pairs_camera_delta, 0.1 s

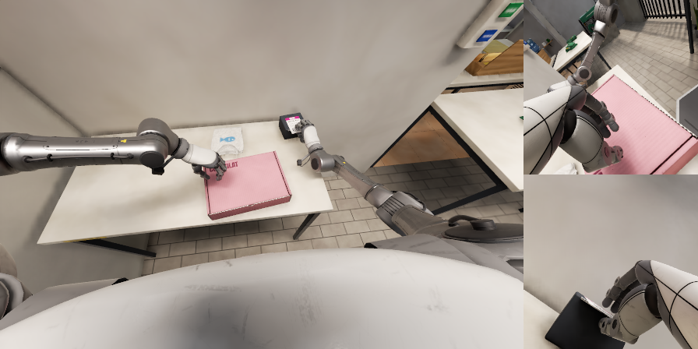R 186 -225 886, -21 -41 89, -14 -89 -44, 16, tips 16 36 134, 25 67 135, 6 68 135, -11 68 131. L -181 7 643, 0 52 86, -100 7 -5, 21, tips 16 -32 134, 25 -70 135, 6 -69 135, -11 -70 131. Base. Camera 723, 0 -51 -86

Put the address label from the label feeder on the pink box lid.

R: position x=+0 y=+0 z=+0 grip=-8 thumb thumb_x=+1 thumb_y=+4 thumb_z=+0 index index_x=+0 index_y=-5 index_z=+0 middle middle_x=+0 middle_y=-5 middle_z=+0 ring ring_x=+0 ring_y=-4 ring_z=+0 | L: position x=+0 y=+0 z=+0 grip=+1 thumb thumb_x=+0 thumb_y=+0 thumb_z=+0 index index_x=+0 index_y=+0 index_z=-1 middle middle_x=+0 middle_y=+0 middle_z=+0 ring ring_x=+0 ring_y=+0 ring_z=+0 | base forward=+0 left=+0 turn_left=+0.0
